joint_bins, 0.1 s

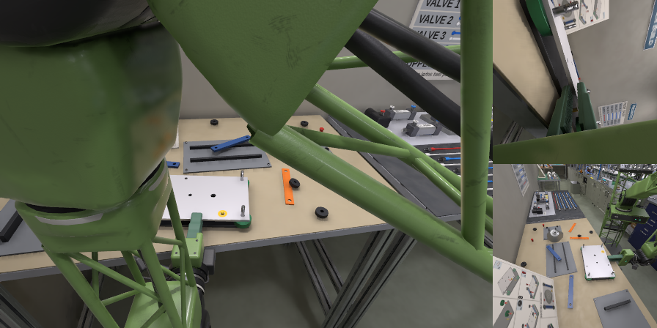R joints -7 59 126 -102 92 94, 761 -156 27, 33 -94 1, 0 1 100, 11. Torso joints 641. Base. Camera 568 182 446, 21 -78 -58, -95 -30 6

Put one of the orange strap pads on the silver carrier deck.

125 127 129 131 128 129 27 128 128 128 128
